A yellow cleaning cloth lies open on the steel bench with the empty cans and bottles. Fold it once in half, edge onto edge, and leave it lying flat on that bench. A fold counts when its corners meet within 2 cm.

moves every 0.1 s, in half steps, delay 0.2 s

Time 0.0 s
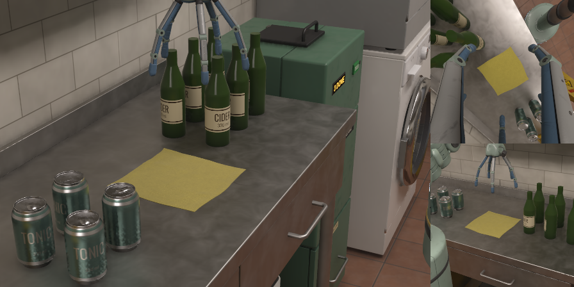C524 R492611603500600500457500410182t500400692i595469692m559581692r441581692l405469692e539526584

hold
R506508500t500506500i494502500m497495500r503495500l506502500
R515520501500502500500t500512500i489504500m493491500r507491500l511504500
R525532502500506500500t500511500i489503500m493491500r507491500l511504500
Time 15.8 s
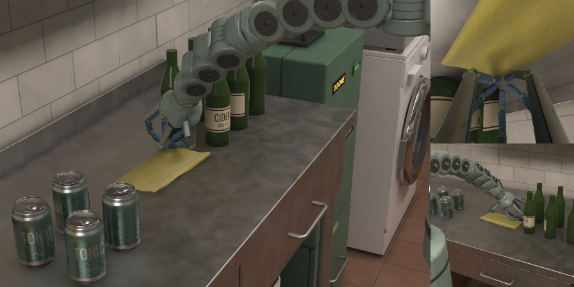C524 R472669635473577558431442544023t500484690i517494691m511515691r489515691l482494691e529577566

R504472495491500495500t500481501i511496500m507509500r493509500l489497500
R507466492485500493500t500475500i516495500m509513500r491513500l485495500
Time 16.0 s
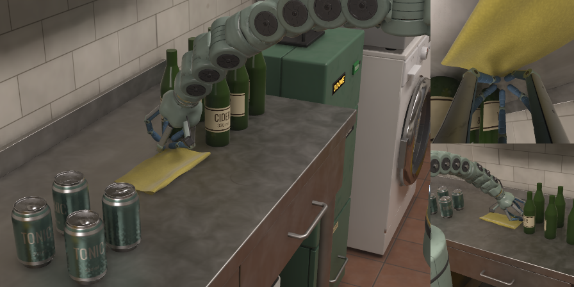C524 R473667634473578556431444545032t500477691i520493691m513517691r487518691l479493691e530576566

R510468489480500491500i517495500m510514500r490514500l484495500
R508470488478500490500t500488500i517495500m510514500r490514500l483495500
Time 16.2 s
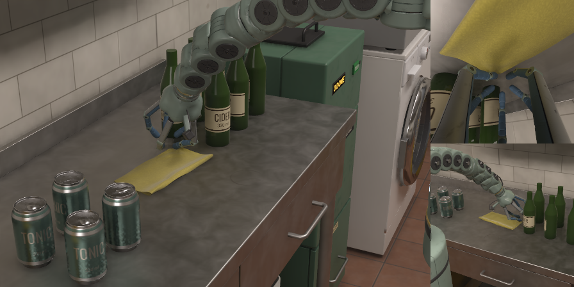C524 R474665633475581553430447547051t500464691i528491691m517524691r483524691l472491691e530570569

R511470487479500489500t500491500i515495500m510513500r491513500l485495500
R517476480477500488500
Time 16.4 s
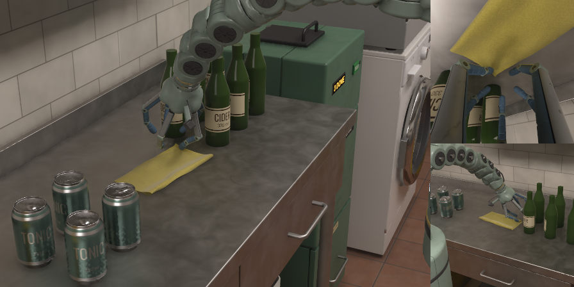C524 R475661632477585547428453551071t500455691i539487691m524533691r476533691l461487691e530564573

R518476477475500487500
R517476474473500487500
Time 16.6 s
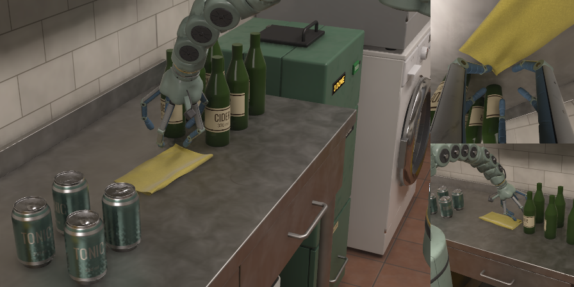C524 R477659629481590540426460555087t500450691i547485691m529540691r471540691l453485691e530560576

R518476472473500487500
R518476470474500489500
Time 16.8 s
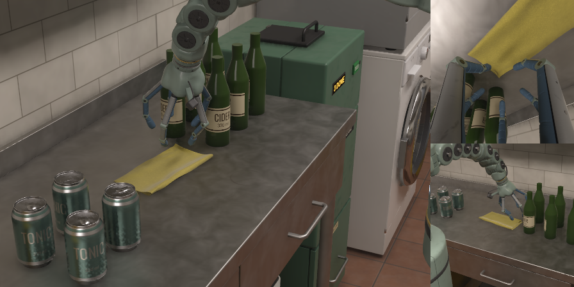C524 R479656625486595530424471559089t500449691i548484691m530541691r470541691l452484691e530557579

R521478469476500490500
R521480469480500491500
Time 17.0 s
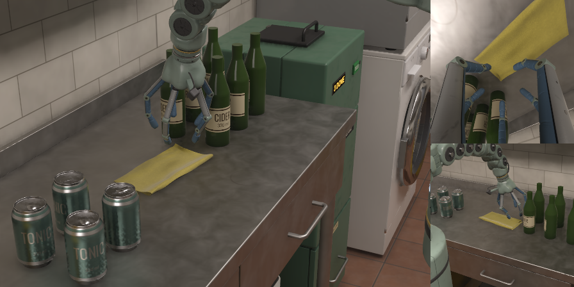C524 R482654621490597521423479561089t500449691i548484691m530541691r470541691l452484691e531555582

R523482463480500491500
R535476451479500489500
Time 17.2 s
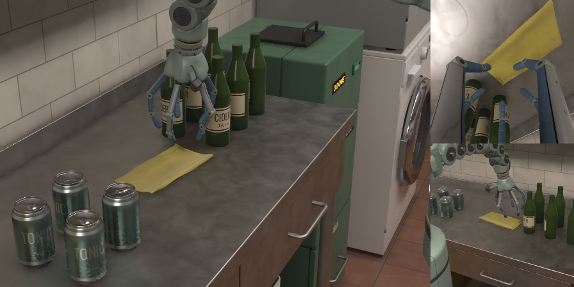C524 R484652617493599515423485562089t500449691i548484691m530541691r470541691l452484691e531553583

R547474436477500488500
R549474430482500492500
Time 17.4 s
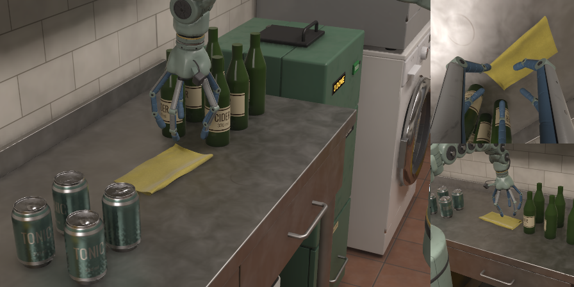C524 R487650613495600509422491563089t500449691i548484691m530541691r470541691l452484691e533550584

R545476435489500494500
R528486461
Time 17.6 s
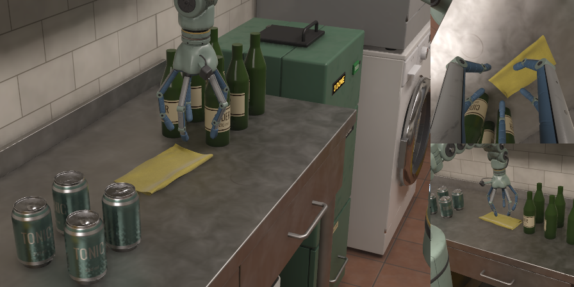C524 R493648605498600502422497563089t500449691i548484691m530541691r470541691l452484691e535544583

R509494484
hold
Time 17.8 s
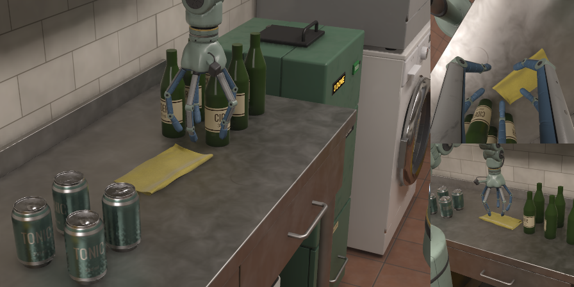C524 R496646600499600501422499563089t500449691i548484691m530541691r470541691l452484691e537539581

R500502500
hold
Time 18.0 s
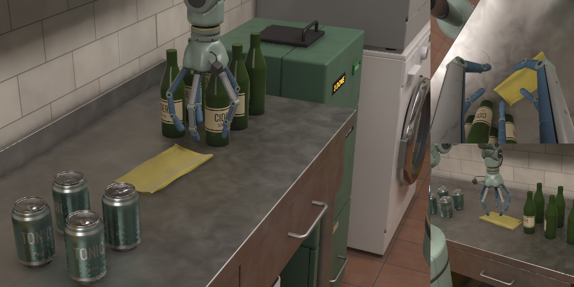C524 R496646600499600500422499563089t500449691i548484691m530541691r470541691l452484691e537539581

hold
hold
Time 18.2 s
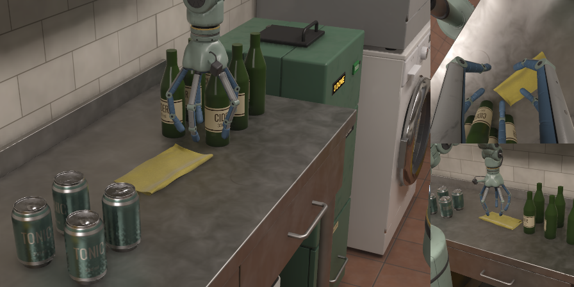C524 R496646600500600500422500563089t500449691i548484691m530541691r470541691l452484691e537539581

hold
hold
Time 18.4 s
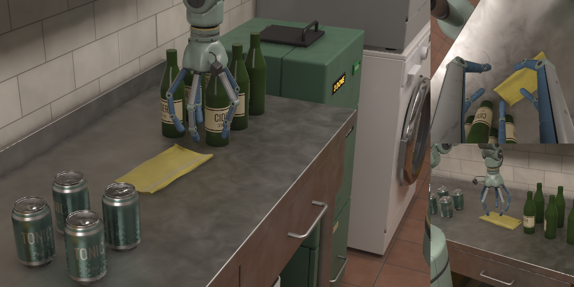C524 R496646600500600500422500563089t500449691i548484691m530541691r470541691l452484691e537539581

hold
hold
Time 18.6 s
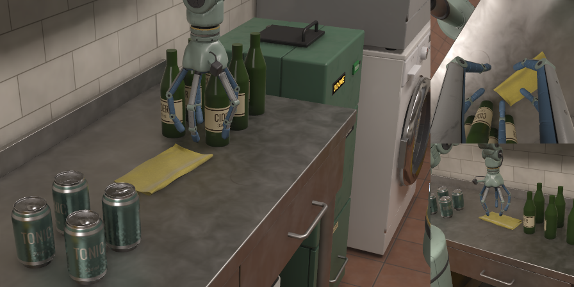C524 R496646600500600500422500563089t500449691i548484691m530541691r470541691l452484691e537539581

hold
hold
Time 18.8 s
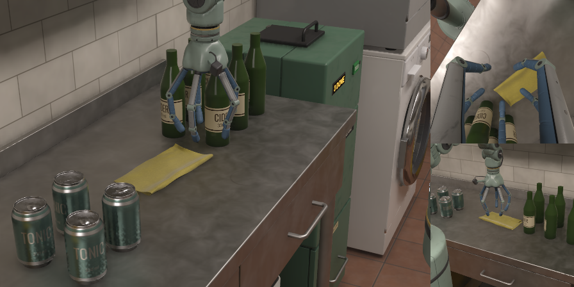C524 R496646600500600500422500563089t500449691i548484691m530541691r470541691l452484691e537539581

hold
hold
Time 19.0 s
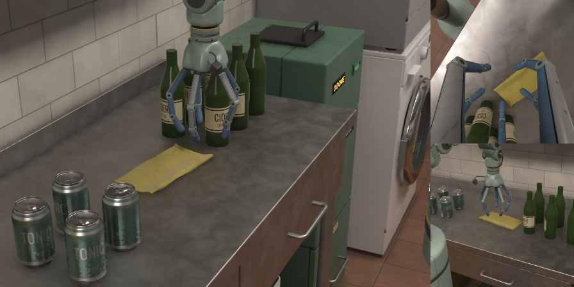C524 R496646600500600500422500563089t500449691i548484691m530541691r470541691l452484691e537539581

hold
hold
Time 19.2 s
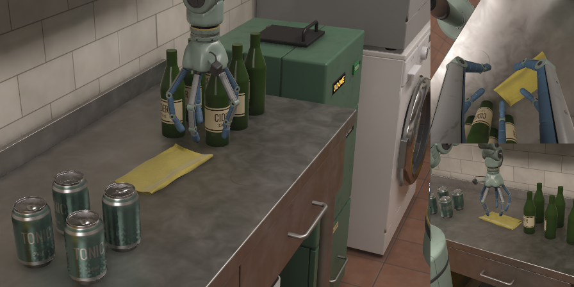C524 R496646600500600500422500563089t500449691i548484691m530541691r470541691l452484691e537539581

hold
hold
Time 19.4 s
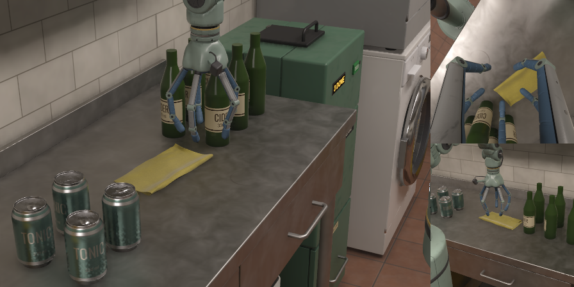C524 R496646600500600500422500563089t500449691i548484691m530541691r470541691l452484691e537539581

done
